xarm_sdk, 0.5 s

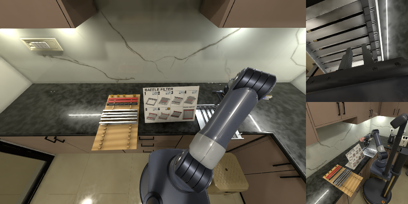R 498 -360 133, 0 0 -100, 100 2 0, 26. Base. Head 0 52. Camera 17 152 787, 62 0 -78, 0 -100 0
arm.set_servo_cartesian([497.6, -359.7, 132.7, 179.9, 0.2, 91.3])
arm.set_gripper_position(200)
base.move(0.0, 0.0, 0.0)
head.move(0.0, 51.5)

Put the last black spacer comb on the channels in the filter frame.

arm.set_servo_cartesian([440.4, -253.0, 172.9, 180.1, 0.0, 91.3])
base.move(0.1, 0.0, 0.0)
